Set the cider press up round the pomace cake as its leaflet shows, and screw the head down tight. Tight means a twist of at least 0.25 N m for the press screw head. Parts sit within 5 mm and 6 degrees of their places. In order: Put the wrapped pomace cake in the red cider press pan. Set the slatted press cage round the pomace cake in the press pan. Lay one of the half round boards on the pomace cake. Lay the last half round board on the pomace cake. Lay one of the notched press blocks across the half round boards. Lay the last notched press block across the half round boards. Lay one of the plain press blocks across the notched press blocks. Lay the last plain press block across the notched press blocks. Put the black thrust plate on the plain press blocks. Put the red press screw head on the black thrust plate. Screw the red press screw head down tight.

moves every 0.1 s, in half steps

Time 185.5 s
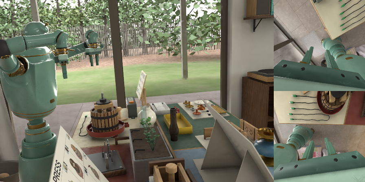C513 R393552597499600500532500405036e336505555 L416551717500600500435500424040e395517784

B500513484
B501519477
B501524471
B501529465
B501534460
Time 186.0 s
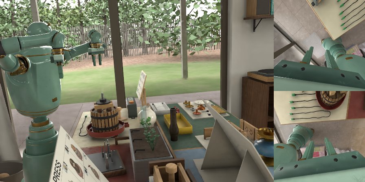C513 R387551600499600500523500403036e326506564 L421551717500600500428500430040e407517786

B502539454
B502543449
B502547444
B503550440
B503553436
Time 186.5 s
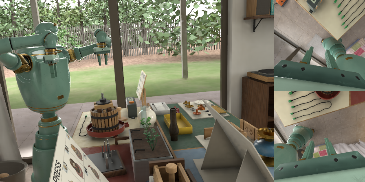C513 R373551610499600500501500400036e307506586 L433551716500600500414500448040e432517787

B503556434
B504559431
B504560429
B504561427
B504562427
